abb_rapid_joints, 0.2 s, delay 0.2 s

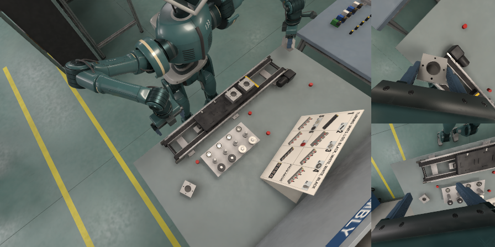R joints -4 123 17 118 -56 85 -147, 342 -338 1201, 0 0 -100, 0 100 0, 110. L joints 118 101 -112 125 -102 92 58, 335 455 1069, 18 13 -98, 56 -83 0, 64. Torso joints 480. Base. Camera 682 -409 1943, -37 15 -92, 62 77 -13
T_ROB_R: MoveAbsJ [-3.6,122.8,16.9,118.4,-55.6,84.5,-147.3], vmax, fine, tool0;
T_ROB_R: g_MoveTo 110.0;
T_ROB_L: MoveAbsJ [118.5,100.7,-111.6,125.0,-101.6,91.7,58.2], vmax, fine, tool0;
T_ROB_L: g_MoveTo 63.8;
Set_torso [479.9];
Set_base [0.0,0.0,0.0];

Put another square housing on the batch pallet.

T_ROB_R: MoveAbsJ [-3.5,122.7,16.8,118.4,-55.6,84.5,-147.3], vmax, fine, tool0;
T_ROB_L: MoveAbsJ [115.9,96.0,-111.4,130.7,-97.9,87.1,47.1], vmax, fine, tool0;
T_ROB_L: g_MoveTo 50.8;
Set_base [-0.1,0.0,0.0];
